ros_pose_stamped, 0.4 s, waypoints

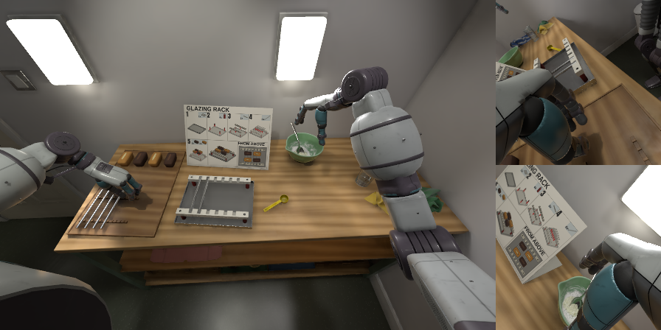R 741 -121 281, 0 0 -100, 82 57 0, 119, tips 21 -14 152, 30 130 154, 6 130 155. L 444 546 108, 0 -1 -100, -13 99 -1, 18, tips 21 -39 153, 33 -77 154, 9 -77 154. Base. Camera 110 14 726, 67 12 -73, 17 -99 0
right_pose: {position: {x: 0.7406, y: -0.1211, z: 0.2813}, orientation: {x: -0.462, y: -0.887, z: -0.002, w: 0.001}}
right_gripper: {position: 0.1190}
right_thumb: {thumb_x: 0.0213, thumb_y: -0.0135, thumb_z: 0.1519}
right_index: {index_x: 0.0299, index_y: 0.1296, index_z: 0.1536}
right_middle: {middle_x: 0.0058, middle_y: 0.1303, middle_z: 0.1545}
left_pose: {position: {x: 0.4436, y: 0.5462, z: 0.1075}, orientation: {x: -0.067, y: 0.998, z: -0.003, w: 0.002}}
left_gripper: {position: 0.0181}
left_thumb: {thumb_x: 0.0213, thumb_y: -0.0386, thumb_z: 0.1528}
left_index: {index_x: 0.0332, index_y: -0.0770, index_z: 0.1544}
left_middle: {middle_x: 0.0089, middle_y: -0.0772, middle_z: 0.1542}
base: {forward: 0.0000, left: 0.0000, turn_left: 0.000}

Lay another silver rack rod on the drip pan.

right_pose: {position: {x: 0.7404, y: -0.1213, z: 0.2814}, orientation: {x: -0.462, y: -0.887, z: -0.001, w: 0.001}}
right_thumb: {thumb_x: 0.0213, thumb_y: -0.0134, thumb_z: 0.1520}
right_index: {index_x: 0.0300, index_y: 0.1295, index_z: 0.1536}
right_middle: {middle_x: 0.0057, middle_y: 0.1302, middle_z: 0.1545}
left_pose: {position: {x: 0.4196, y: 0.6332, z: 0.0835}, orientation: {x: -0.069, y: 0.998, z: 0.002, w: 0.000}}
left_gripper: {position: 0.0187}
left_thumb: {thumb_x: 0.0212, thumb_y: -0.0386, thumb_z: 0.1528}
base: {forward: 0.0001, left: -0.0001, turn_left: 0.000}
